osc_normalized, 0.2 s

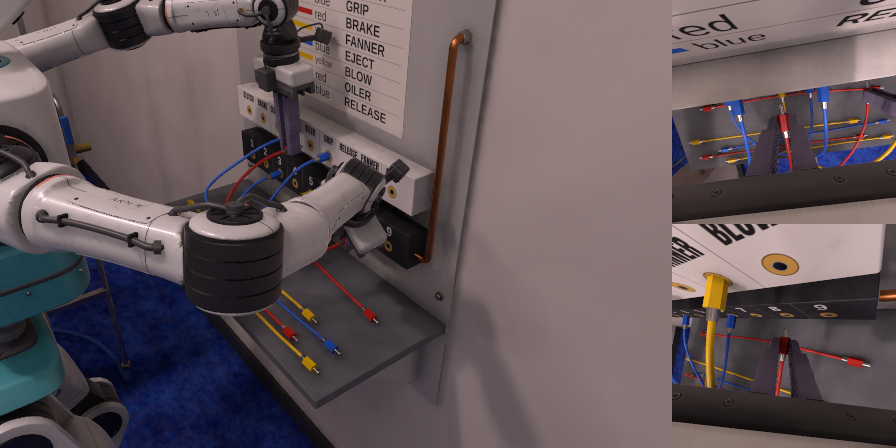R 540 -246 131, 37 53 -76, 0 -82 -57, 14. L 542 -59 246, 7 0 -100, -1 -100 0, 14. Camera 7 -901 687, 52 67 -53, 80 -61 1

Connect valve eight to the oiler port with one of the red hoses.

[0.056, 0.001, 0.002, 0.000, 0.000, 0.000, 0.99, 0.051, -0.004, -0.019, 0.000, 0.000, 0.000, 1.00]
